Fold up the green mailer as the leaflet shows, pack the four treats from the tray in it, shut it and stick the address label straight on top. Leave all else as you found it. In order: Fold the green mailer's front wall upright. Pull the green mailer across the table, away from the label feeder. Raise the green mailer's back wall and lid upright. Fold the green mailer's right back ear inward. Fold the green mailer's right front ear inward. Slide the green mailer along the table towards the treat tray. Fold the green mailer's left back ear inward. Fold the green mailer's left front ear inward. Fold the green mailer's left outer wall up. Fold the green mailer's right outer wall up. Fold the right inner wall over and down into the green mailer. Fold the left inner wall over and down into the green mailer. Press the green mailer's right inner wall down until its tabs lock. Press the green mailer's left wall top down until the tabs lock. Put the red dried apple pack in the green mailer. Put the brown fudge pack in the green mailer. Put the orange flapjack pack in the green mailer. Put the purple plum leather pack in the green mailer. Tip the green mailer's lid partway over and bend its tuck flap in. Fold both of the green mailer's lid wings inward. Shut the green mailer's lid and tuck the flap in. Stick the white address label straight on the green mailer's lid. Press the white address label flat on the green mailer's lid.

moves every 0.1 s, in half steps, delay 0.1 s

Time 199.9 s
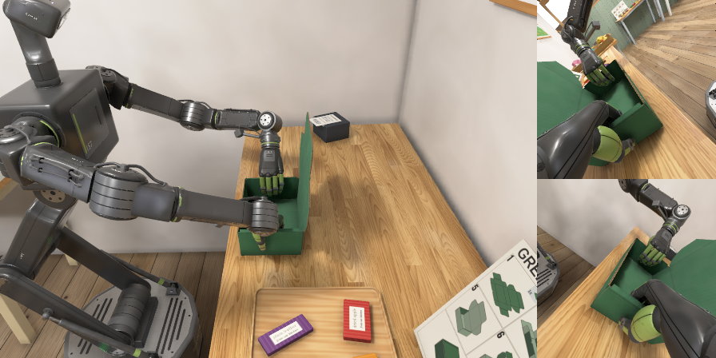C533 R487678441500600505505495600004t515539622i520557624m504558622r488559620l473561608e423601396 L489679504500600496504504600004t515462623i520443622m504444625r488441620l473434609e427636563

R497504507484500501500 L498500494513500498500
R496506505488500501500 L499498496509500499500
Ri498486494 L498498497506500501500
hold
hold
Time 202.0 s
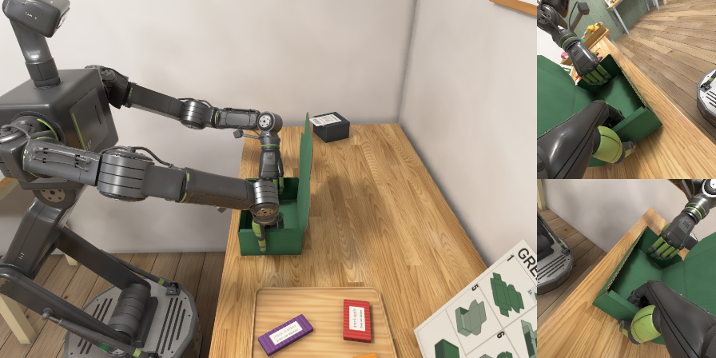C533 R487680442500599485504515599009t514534623i520558624m504559621r488561620l473563608e426595402 L489679504500600505505495600009t515467624i521442623m504442625r488441620l473433609e429634560

Rt501489501i501512502m500508504r500506501l500506501 Lt500510500i500489502m500489501r500492501l500497501
Rt501493501i502511501r499504501l500504500 Lt500507501i500495502m500493501
R494498499i502508501r499503501l500502500 L497498502t500502501
R496498498t500501500i501500500 L497500502i500501501l499500500
Ri500496500 Lr500499501
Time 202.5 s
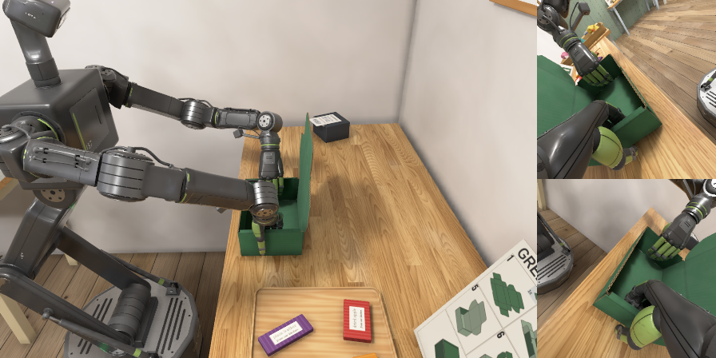C533 R486680442500599485504515599032t515524624i521573625m504568625r487568621l473571609e426595402 L489679504500600505505495600030t515476624i521432625m504431625r488432621l473429609e428634561

Rm500500501 L497498502
hold
hold
Rt500496500i500504500m500505500r500504500l500504500 Lt500503500i500496500m500496500r500496500l500496500
hold
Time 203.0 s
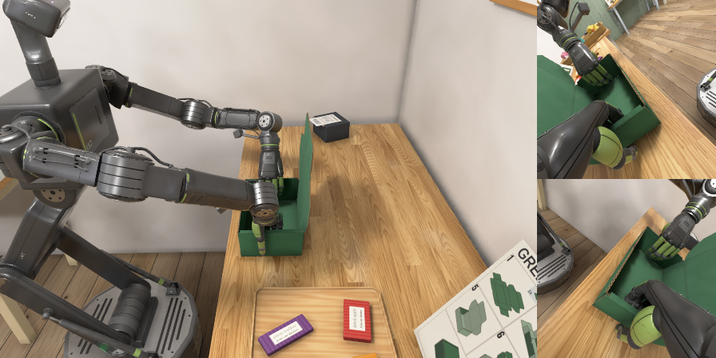C533 R486680442500599485504515599029t515525624i521569625m504569626r487569622l473571609e426595402 L489679504500600505505495600029t515476625i521432626m504431625r488431622l472428609e428634561

Rm500505499 Lm500497500
hold
Rm500499499
Rm500498500
hold
Ri499499500
Ri500499500
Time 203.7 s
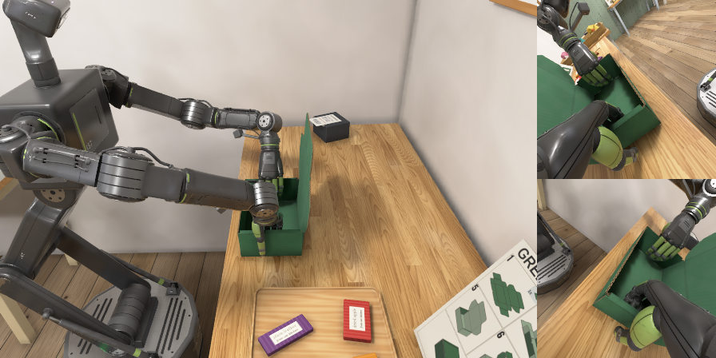C533 R486680442500599485504515599036t515521624i521573625m504573625r487573622l473575609e426595402 L489679504500600505505495600036t515478625i521428626m504427625r488427622l472425609e428634561

hold
hold
R498498501 L500498500
R499498503
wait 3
R497498499504500499500t500502500r500499500l500499500
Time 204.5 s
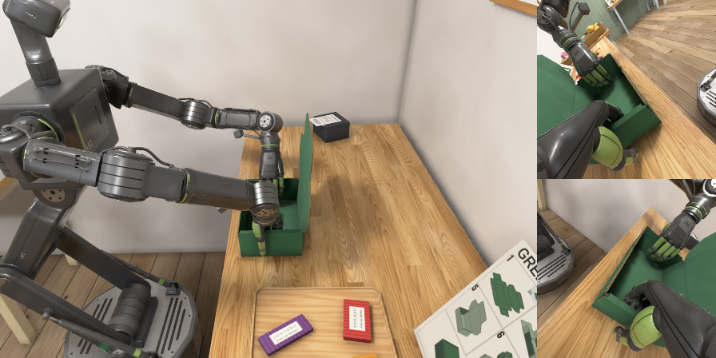C533 R487680442499599485504515599036t515521624i521572625m504573625r487573622l473575609e426595402 L490679504500600505505495600036t515478625i521428626m504427625r488427622l472425609e428634560

R498498497509500499500t501508499i500496500m500498500r500498500l500498500
R497500495514500500500t501516497i499492499m500496499r500495500l500495500
R497500495516500499500t501516496i499491498m500495499
R498500497519500499500t501518494i499490497m500495498
R498500497519500499500t501513496i500492498
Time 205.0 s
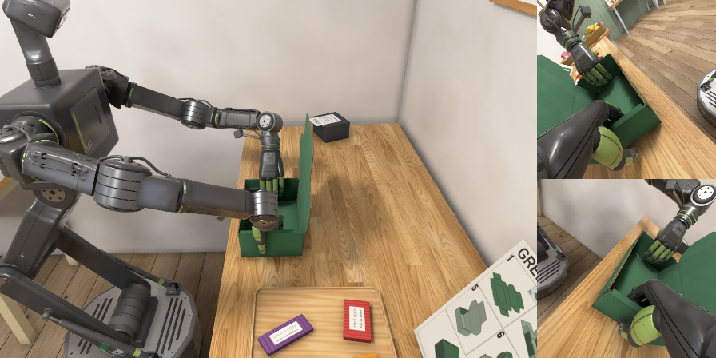C533 R487680441500600496504504600018t516535622i521566624m504568624r487568622l473570609e425598399 L490679504500600505505495600036t515478625i521428626m504427625r488427622l472425609e428634560

R498500497519500499500i500492498
R498500497518500498500t501508498i500489497m500494499r500496500l500496500
R498500497513500498500t500506499i500489497m500494500r500494500l500494500
R496498498509500499500t500504499
R497498499504498499500t499502500i500494499r500495500l500495500
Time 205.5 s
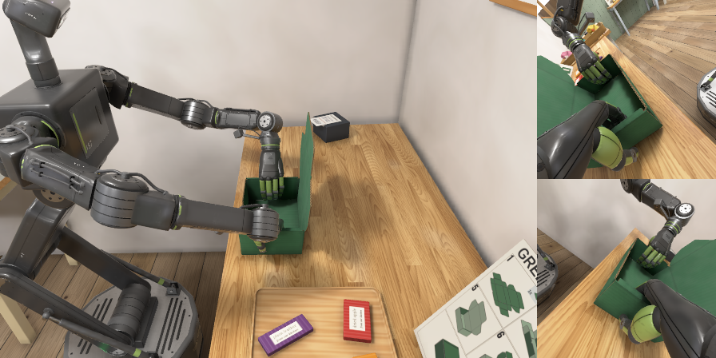C533 R487681441501599511504489599005t516542620i521561624m504563623r487564622l473566609e423604396 L490679504500600505505495600036t515478625i521428626m504427625r488427622l472425609e428634560

Rt499498501i500497499m500499500
Rt499495502i500499500r500498499
Rt499494502
Rt499495502i500501501m500501501
Rt500505499i500496500m500499501r500501500
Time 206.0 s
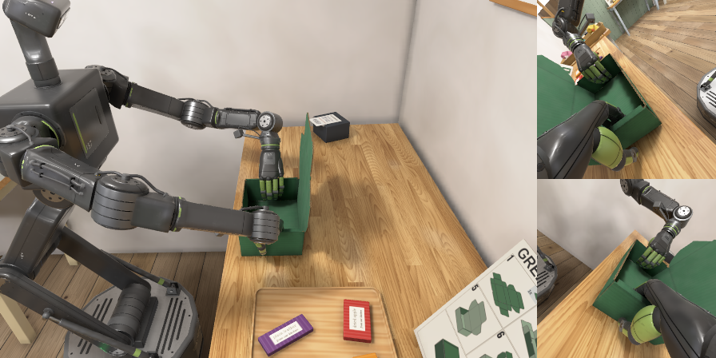C533 R487681441501599512503488599010t515536622i521561624m504561624r487561621l473562609e423605396 L490679504500600505505495600036t515478625i521428626m504427625r488427622l472425609e428634560

Rt502516494i499492497m500496499r501498500l500499500
Rt503523491i499488496m501494498r501497499
Rt503519492l500499500
Rt502518492i500488496m500494498r500497499l500498500
Ri500487495m500494498
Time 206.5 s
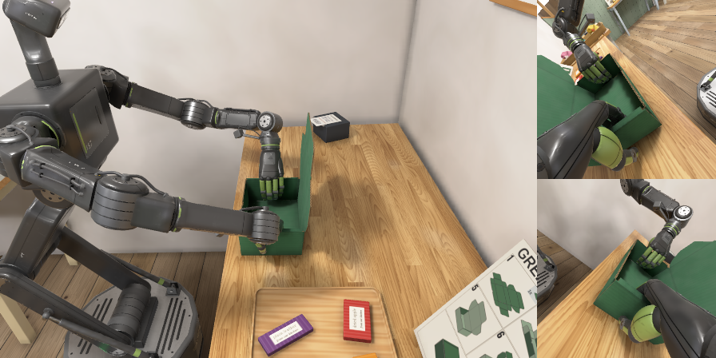C533 R487681441501599512503488599004t515540622i520559624m505560624r488560621l473562609e423605396 L490679504500600505505495600036t515478625i521428626m504427625r488427622l472425609e428634560

Rt502518492
Rt502519492i499487495m500494498l500498499
hold
Rt502515494i499490497m500495498
R498500501t501512496i500492498m501496499r500499500
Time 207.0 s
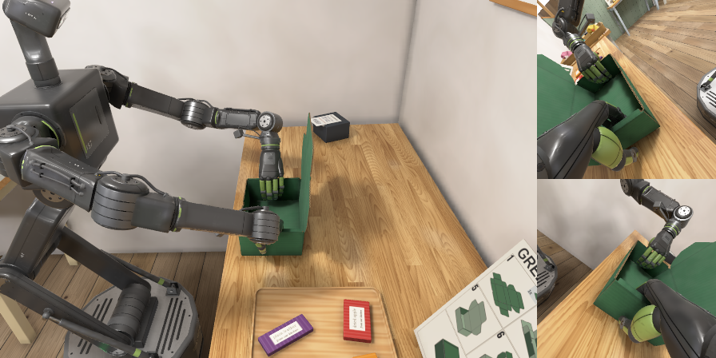C533 R487681441501599512503488599004t515540622i521559624m504559624r488559621l473560609e423605396 L490679504500600505505495600036t515478625i521428626m504427625r488427622l472425609e428634560

R498502501t501510497i500493498m501497499l501500500
R497506502t500508497
R497510502t500507497m500498499l500501500
R497512502t500506498i500494498
R497514499i500495498
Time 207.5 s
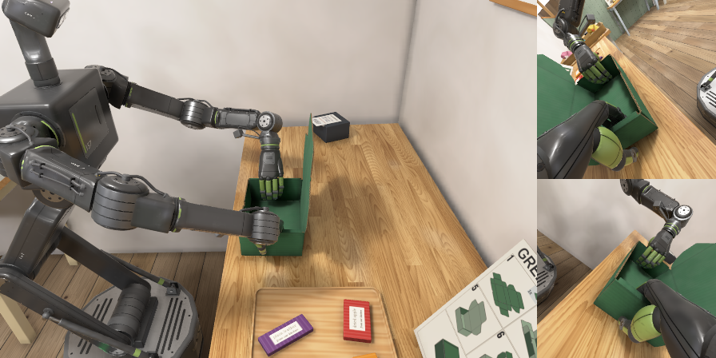C533 R487681441501599512504488599005t515539622i521558624m504558624r488559621l473560609e423606396 L489679504500600505505495600036t515478625i521428626m504427625r488427622l472425609e429634560

R497514499t499506499m500499500
R496514501t499505499i499496499l500501500
R496512501
hold
hold
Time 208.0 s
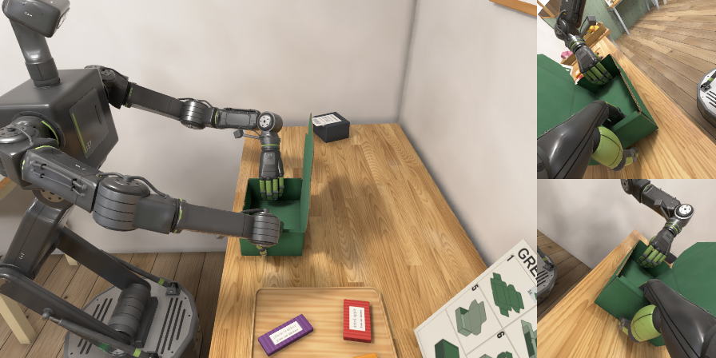C533 R487683441501599512504488599005t515538623i521559625m504559624r488559621l473561609e423607397 L489679504500600505505495600036t515478625i521428626m504427625r488427622l472425609e429633560

hold
R496508501
R496510501
R496512501
R496514501
R496514501
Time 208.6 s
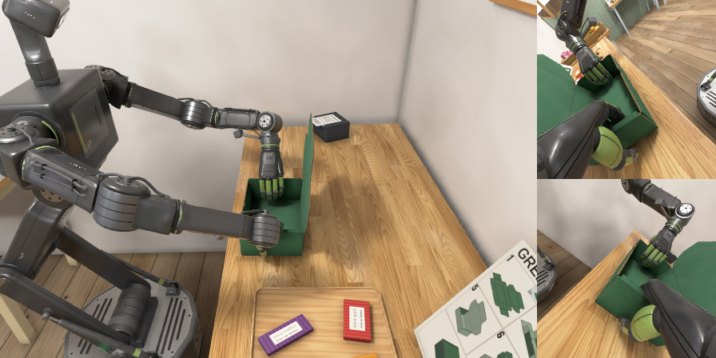C533 R487683441501599512504488599005t515538623i521559625m504559624r488559621l473562609e423607397 L489679504500600505505495600036t515478625i521428626m504427625r488427622l472425609e429634560

R496514501
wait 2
R496510501t500504499i500496499l500501500
R496508501t500501500i500499500m500499500l500501500
R496502501t500499500i500501500m500501500r500501500
R494498499
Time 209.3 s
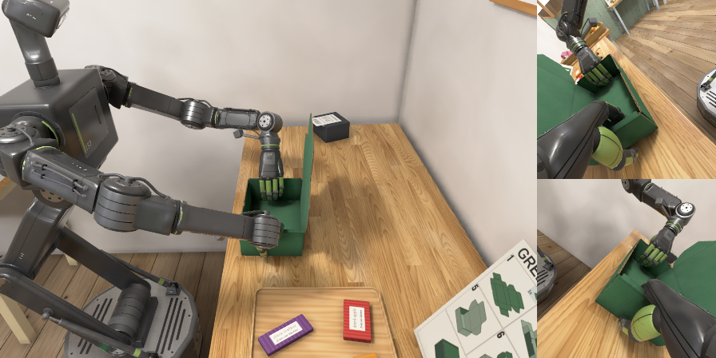C533 R487684441501599512504488599006t515537623i521559625m504559624r488559621l473562609e423608397 L489679504500600505505495600036t515478625i521428626m504427625r488427622l472425609e429633560

R494494499t500498500i500503500m500503500r500503500l500503500
R496492501t500500499i500500499m500501500r500501500l500501500
R496490501t500492500i500507500m500507500r500508500l500507500
Rt500488500i500510500m500508500r500509500l500508500
R498494501t501486501i500512500m500508500r500509500
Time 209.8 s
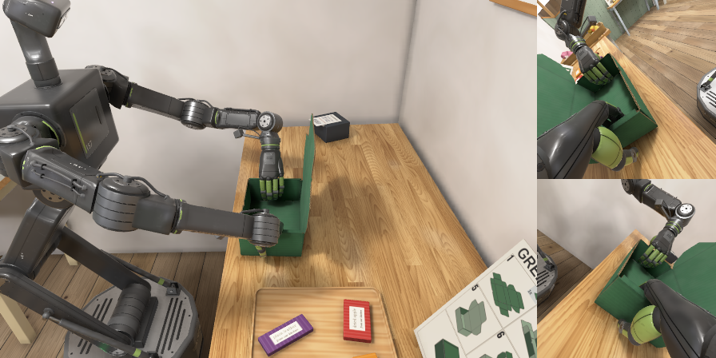C533 R487683441501599512503488599017t514532623i521564625m504564625r487564621l473567609e423607396 L490679504500600505505495600036t515478625i521428626m504427625r488427622l472425609e428634561

Rt501490501i500507500l499504500
Rt500497501i500501501m500502501
Rt500501501i500498501
Rt500503500i500497500
R498496501501502497500
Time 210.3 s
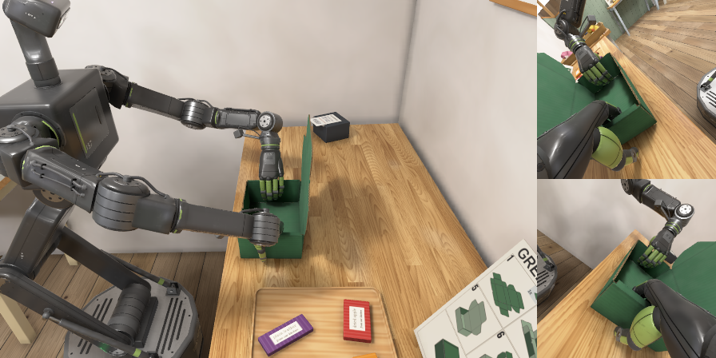C533 R487682441501599512503488599035t515522625i521572626m504571626r487571621l472572609e423607396 L490679504500600505505495600036t515478625i521428626m504427625r488427622l472425609e428634561

R498492501500502493500t500502500i500498500m500499500r500496500l500496500
R500488500500502486500t500501500r500499500l500500501
R502486499501502483500m500499499r500497500l500498500
R502486499501502483500t500505499i500498499m500498499r500496500l500497500
R502490499499502484500t500509498i500496499m500497499
